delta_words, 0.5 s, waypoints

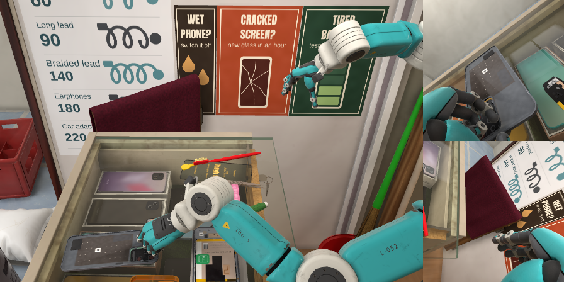R 190 416 746, 0 100 0, -71 0 71, 63, tips 10 -8 81, 14 69 82, 3 70 83, -8 70 80, -19 69 68. L -94 560 472, -11 96 24, 96 4 27, 5, tips 11 -20 72, 12 -41 73, 5 -29 49, -6 -27 42, -14 -26 39. Camera 1519, 0 58 81, 100 0 0

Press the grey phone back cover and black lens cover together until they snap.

R right 0 tipaway 0 L left 24 up 6 near 20 tipright 2 close 1t500500500i500500500m500500500r500500501l500500499
